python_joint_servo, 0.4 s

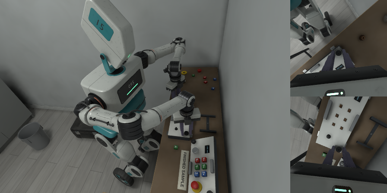R joints 106 7 -109 86 -73 75 -49, 445 18 54, 0 0 -100, 83 56 0, 32. L joints 82 68 -80 142 -90 94 61, 286 237 54, 0 0 -100, 23 97 0, 32. Torso joints 246. Base. Camera 664 -516 868, -48 57 -67, 84 53 -16
right.servo_j([1.845, 0.115, -1.900, 1.508, -1.269, 1.301, -0.853])
right.gripper.move(0.032)
left.servo_j([1.429, 1.181, -1.398, 2.481, -1.571, 1.634, 1.064])
left.gripper.move(0.032)
torso.move(0.246)
base.move(0.000, 0.000, 0.000)

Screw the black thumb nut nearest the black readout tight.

right.servo_j([1.796, 0.131, -1.833, 1.505, -1.325, 1.357, -1.804])
left.servo_j([1.456, 1.179, -1.418, 2.481, -1.564, 1.631, 2.039])
torso.move(0.244)
